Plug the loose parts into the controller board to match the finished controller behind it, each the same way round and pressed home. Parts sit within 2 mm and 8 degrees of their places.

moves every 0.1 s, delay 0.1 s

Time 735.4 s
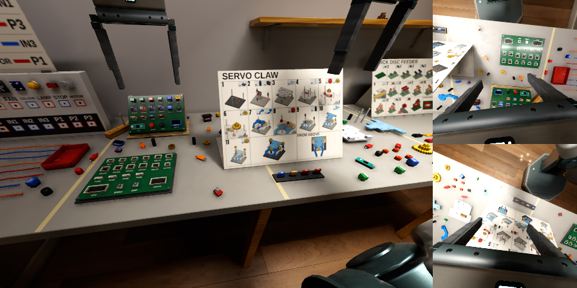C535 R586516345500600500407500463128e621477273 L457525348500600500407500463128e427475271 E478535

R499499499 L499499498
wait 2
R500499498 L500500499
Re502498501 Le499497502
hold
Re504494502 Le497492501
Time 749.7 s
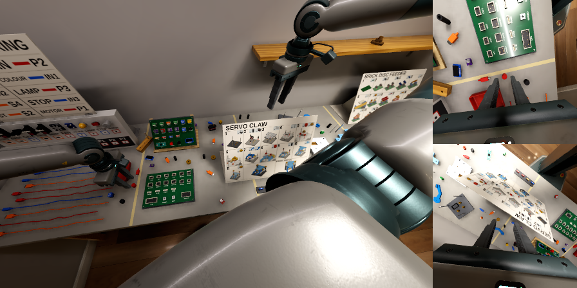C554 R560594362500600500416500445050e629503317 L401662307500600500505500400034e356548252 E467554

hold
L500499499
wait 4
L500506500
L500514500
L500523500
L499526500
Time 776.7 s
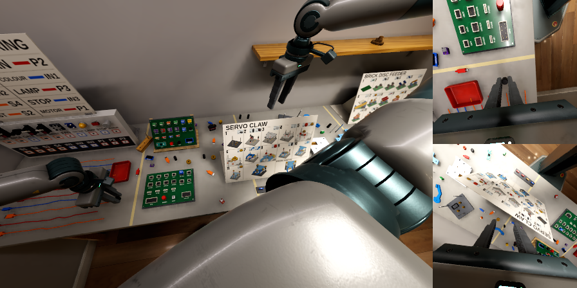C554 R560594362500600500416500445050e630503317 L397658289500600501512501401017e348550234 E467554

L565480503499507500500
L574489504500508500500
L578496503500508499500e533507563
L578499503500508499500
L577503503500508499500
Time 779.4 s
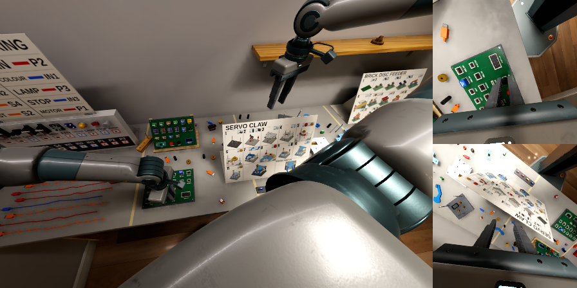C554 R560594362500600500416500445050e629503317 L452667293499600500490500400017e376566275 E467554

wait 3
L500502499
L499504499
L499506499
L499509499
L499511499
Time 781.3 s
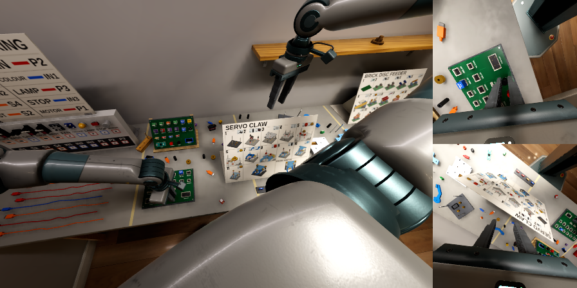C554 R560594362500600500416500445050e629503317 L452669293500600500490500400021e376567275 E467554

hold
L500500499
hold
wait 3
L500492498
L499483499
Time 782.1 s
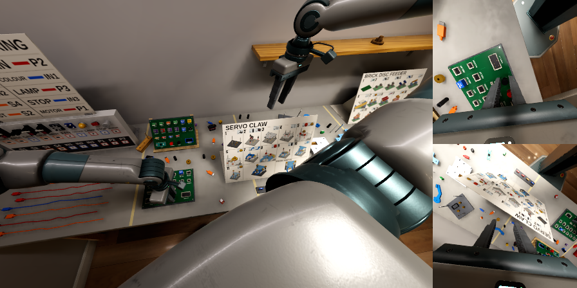C554 R560594362500600500416500445050e629503317 L452669293500600500491500400024e376567275 E467554

L496469503
L491461509500499500497
L480463523500498500500e487464493
L468472536500496500497e487469490
L457484550500496500500e486476488
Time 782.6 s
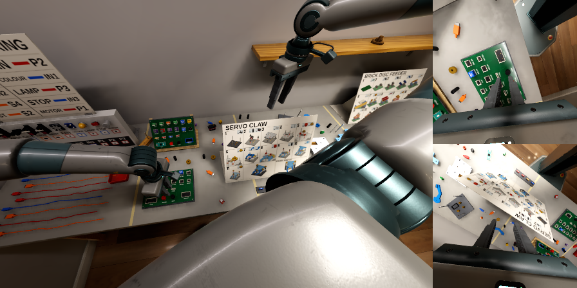C554 R560594362500600500416500445050e629503317 L446656300499600500493500400020e372555273 E467554

L450491558500495500500
L447497562500495500500
L447500562501495500500
L451506557501496500500
L458512549501496500500
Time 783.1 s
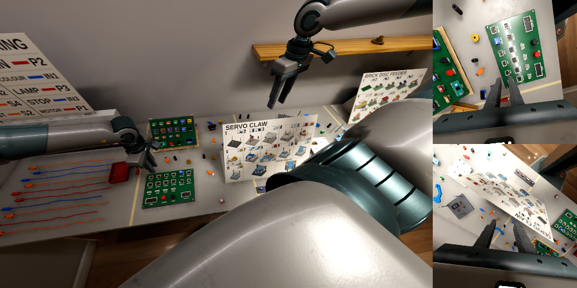C554 R560593362500600500416500445050e629503316 L424654326500600499500499400020e369553270 E467554

L471518533
L484520518501498501500
L493515506
hold
L499501499
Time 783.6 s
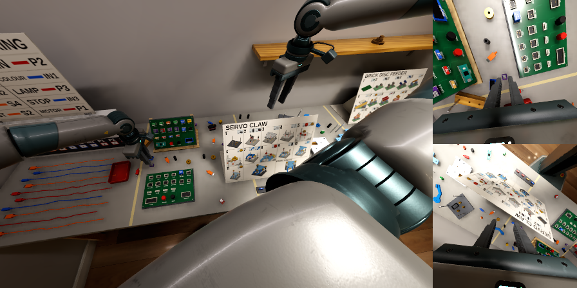C554 R560593362500600500416500445050e629503316 L416661335500600499503499400020e371558271 E467554

hold
hold
hold
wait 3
L500506499
L500513499500499500500e504507503
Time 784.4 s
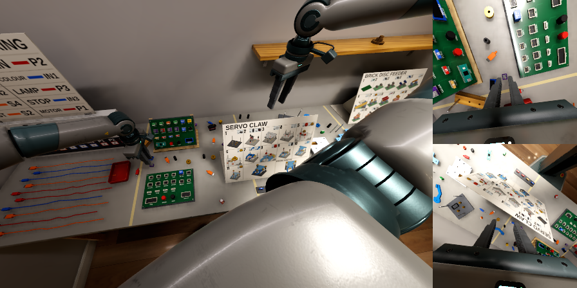C554 R560593362500600500416500445050e629503316 L416661335499600500503500400020e371558272 E467554

L500522499e506513504
L500526499e506517503
L500522499e505516502
L500515499e504510502
hold
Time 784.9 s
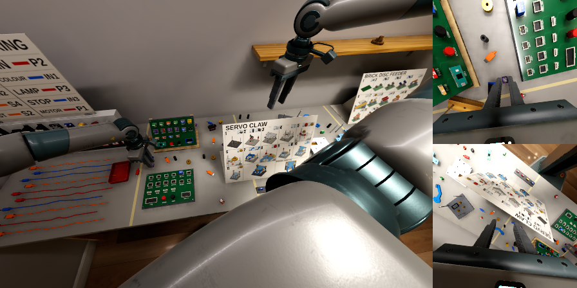C554 R560594362500600500416500445050e629503316 L416670335499600499504499400020e373564273 E467554

L499502499
hold
L499499499501500500480
hold
hold
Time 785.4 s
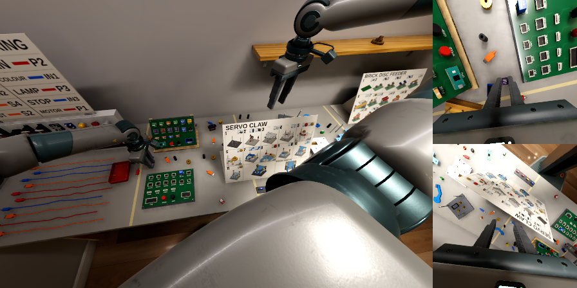C554 R560594362500600500416500445050e629503316 L416671335499600500504500400010e373564273 E467554

hold
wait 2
L500492499
L500483499500498500500
L500468498500489500500
L501457495500478499500
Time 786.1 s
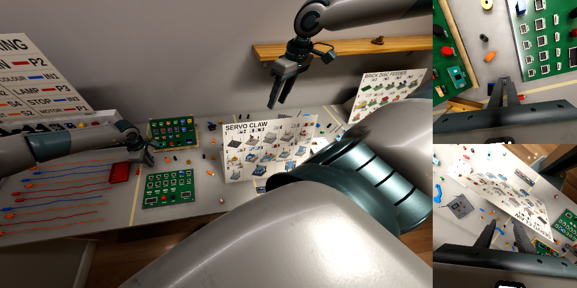C554 R560594362500600500416500445050e629503316 L416668335499600500505500400010e372561272 E467554

L502453492500464499500
L502457488499454500500
L502465484499448500500
L503472482500445500500e491482492
L502478480500444500500e492484491
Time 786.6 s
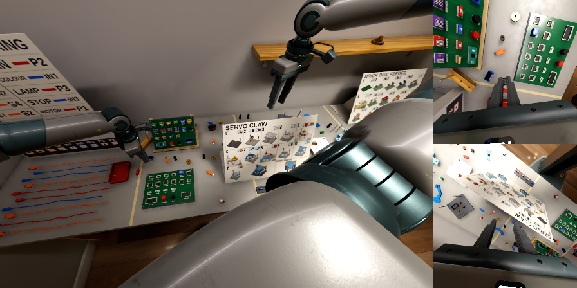C554 R560594362500600500416500445050e629503317 L417651331500600500560500420010e368551268 E467554

L503483479500444500500
L503489479500445500500
L503494479500445500500
L503497480500444500500e493500491
L503499480500444499500e493500491
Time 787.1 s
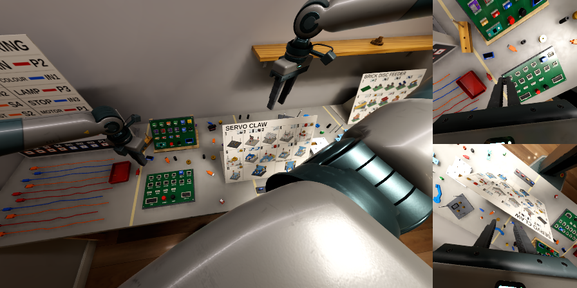C554 R560594362500600500416500445050e629503317 L418646323499600500600501491010e364548264 E467554

L503501479500444500500
L503502479500444500500
L503507479500444500500
L502510480500445500500
L503515480500445500500e495514493
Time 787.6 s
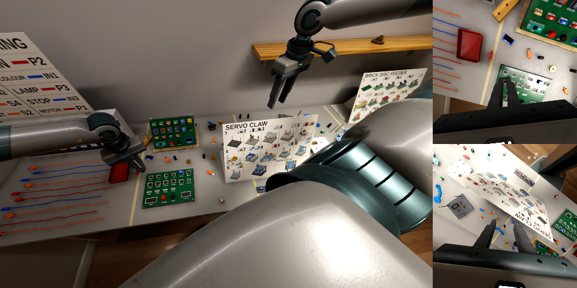C554 R560593362500600500416500445050e629503316 L420646314500600500573500568010e361550260 E467554

L503519481500445500500e496516494
L503523484500447500500
L502526487500451500500
L501522491500462500500
L500517495500473500500
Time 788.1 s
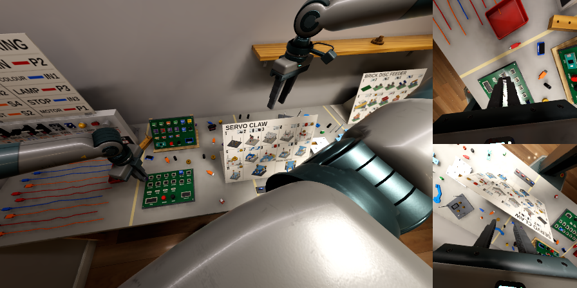C554 R560594362500600500416500445050e629503317 L421656308500600500504500600010e360559257 E467554

L500510497500486500500
L500504499501494500500
hold
hold
L500499498500500500500
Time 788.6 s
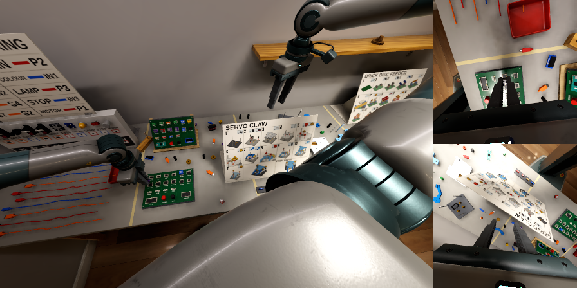C554 R560594362500600500416500445050e629503317 L421659307500600500486500599010e360562257 E467554

hold
hold
L500499499
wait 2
L500505499
L500511499
L500516499
L499516499e503509502
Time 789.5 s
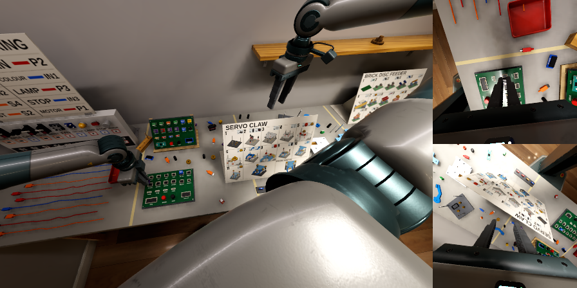C554 R560594362500600500416500445050e629503317 L421662307500600500486500599010e360564257 E467554

L499514499e502508501
L499510498e502506501
L500508498e502504502
L500507499e502504502
L500508499
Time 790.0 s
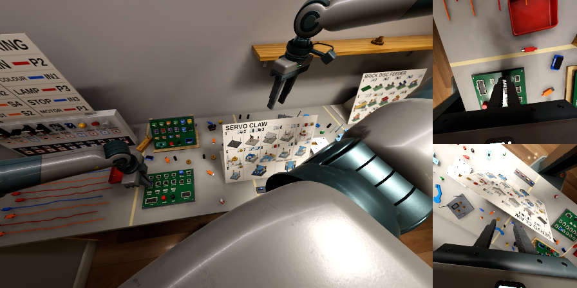C554 R560594362500600500416500445050e629503317 L421667307500600500486500599010e361566257 E467554

L500507499
L500510498
L500513498
hold
hold
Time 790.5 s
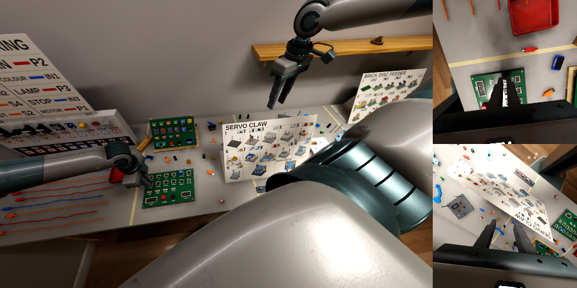C554 R560594362500600500416500445050e629503317 L421668308499600500486500599011e361567258 E467554

hold
L500504498
L500499498
L500498498
hold
hold
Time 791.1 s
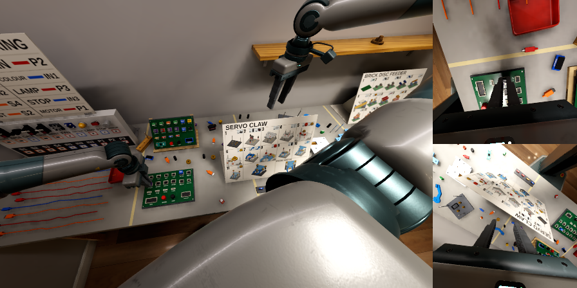C554 R560594362500600500416500445050e629503317 L421668307499600500486500599010e361567257 E467554

hold
hold
L500498499500499500510
L500499499500499500507
hold
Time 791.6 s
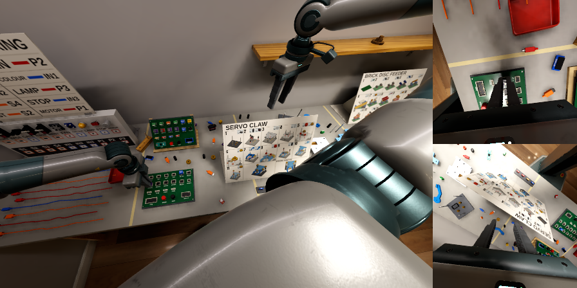C554 R560594362500600500416500445050e629503316 L421668307499600500486500599010e361567257 E467554

hold
hold
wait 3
L500493498
L500484499500502500507
L498471503500512500500
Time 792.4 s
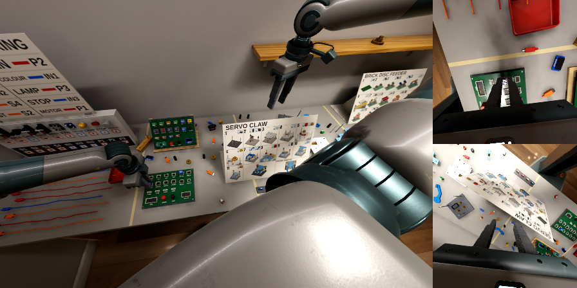C554 R560594362500600500416500445050e629503317 L421667307499600500486500599019e361566257 E467554

L497463509500524500511e499469505
L494466520500538500500
L491474530500547500511
L488485538499552500500
L487492542500554500511
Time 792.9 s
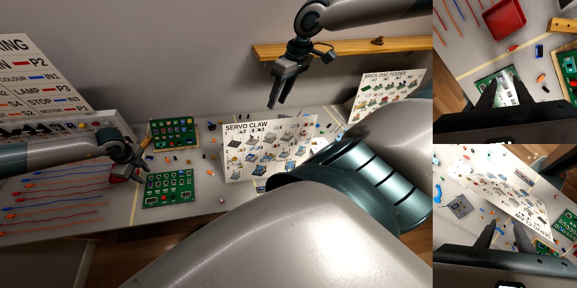C554 R560594362500600500416500445050e629503317 L419655315499600500531500595046e362555261 E467554

L487497543500555500500
L487499543500555499503e517499521
L487502543500555500500e519502522
L487505543501555500500e520507522
L489512538501553500500e520514520
